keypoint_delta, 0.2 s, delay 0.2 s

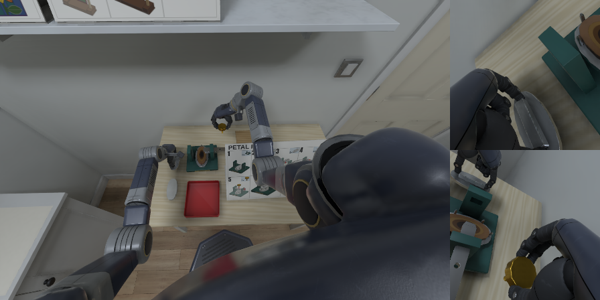R -13 597 528, 0 100 0, -97 0 24, 33, tips 14 23 124, 24 71 125, 6 72 125, -11 43 56, -22 41 51. L -270 734 420, -1 100 -5, 1 -5 -100, 44, tips 15 -8 124, 14 -88 125, 7 -45 63, -10 -43 56, -22 -42 50. Base. Head -27 57. Camera 788, 0 84 55, 100 0 0

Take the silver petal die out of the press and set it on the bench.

R500499500485501503515501496t504530490i499485496m500485494r500500500l501499501 L501504500500501517500499485t502467494i504533496m500500500r500501500l501501500 B500500500
